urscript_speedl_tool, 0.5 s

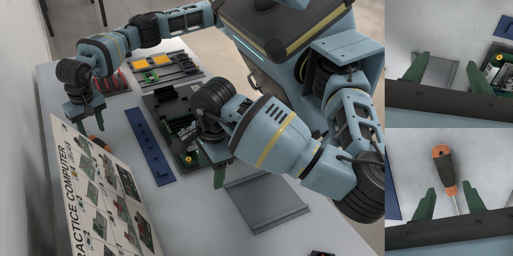R -322 671 746, 3 100 -3, -75 0 -66, 48. L 32 578 496, -1 100 0, -40 0 92, 67. Base. Camera 732, -1 66 75, 100 2 0

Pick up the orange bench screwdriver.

speedl(in_tool([-0.009, 0.003, 0.072, 0.00, 0.01, -0.02]), a=5) # right
rq_move(153) # right
speedl(in_tool([0.000, 0.000, 0.000, 0.00, 0.00, 0.00]), a=5) # left
rq_move(101) # left
set_base([0.000, 0.000, 0.000])
